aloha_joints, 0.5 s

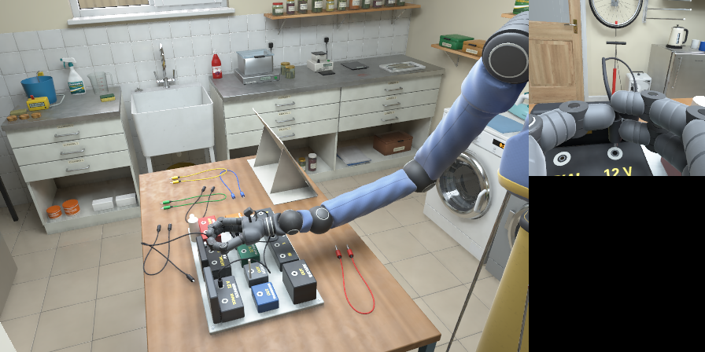R joints -17 25 16 100 17 -16 118, 679 -754 111, 84 -53 -12, -53 -85 0, 0, tips 0 -14 159, 15 4 160, -15 13 161. Torso joints 943. Base. Camera 1113 112 871, -53 -69 -50, -78 62 -3
[-0.300, 0.443, 0.276, 1.748, 0.300, -0.274, 2.052, 0.00, 0.000, -0.014, 0.159, 0.015, 0.004, 0.160, -0.015, 0.013, 0.161, 0.943, 0.000, 0.000, 0.000]

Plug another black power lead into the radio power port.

[-0.302, 0.451, 0.269, 1.745, 0.305, -0.273, 2.060, 0.00, 0.000, -0.006, 0.154, 0.015, -0.001, 0.157, -0.015, 0.004, 0.157, 0.943, 0.000, 0.000, 0.000]
